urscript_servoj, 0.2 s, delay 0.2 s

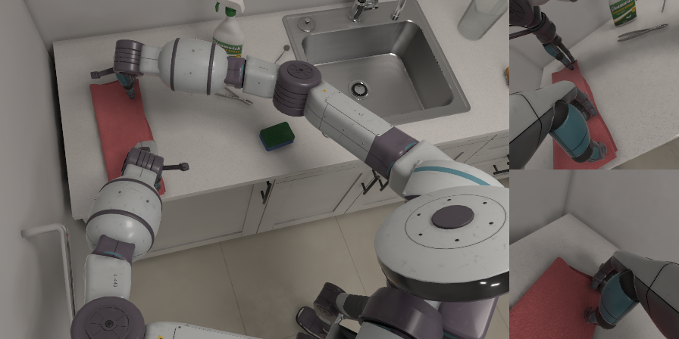R joints 96 21 -70 50 43 -81 71, 983 -230 29, -12 10 -99, 72 -67 -16, 40, tips 21 28 153, 30 88 154, 6 89 154. L joints 122 26 -120 95 81 -38 32, 748 -26 29, -9 9 -99, -73 68 13, 60, tips 21 -18 153, 30 -99 155, 6 -98 155. Torso joints 490. Camera 322 365 1300, 13 -40 -91, -86 -50 10
servoj([1.6702, 0.3702, -1.2214, 0.8699, 0.7558, -1.4178, 1.2343]) # right
rq_move(169) # right
set_thumb([0.021, 0.028, 0.153]) # right
set_index([0.030, 0.088, 0.154]) # right
set_middle([0.006, 0.089, 0.154]) # right
servoj([2.1336, 0.4521, -2.0909, 1.6530, 1.4167, -0.6654, 0.5660]) # left
rq_move(126) # left
set_thumb([0.021, -0.018, 0.153]) # left
set_index([0.030, -0.099, 0.155]) # left
set_middle([0.006, -0.098, 0.155]) # left
set_torso([0.490])

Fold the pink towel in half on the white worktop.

servoj([1.6908, 0.3343, -1.2179, 0.7467, 0.7613, -1.3610, 1.1704]) # right
rq_move(164) # right
set_index([0.030, 0.090, 0.155]) # right
set_middle([0.006, 0.089, 0.155]) # right
servoj([2.1146, 0.4035, -2.0763, 1.5763, 1.4591, -0.6713, 0.5227]) # left
rq_move(120) # left
set_thumb([0.022, -0.018, 0.153]) # left
set_index([0.030, -0.101, 0.155]) # left
set_middle([0.006, -0.099, 0.154]) # left
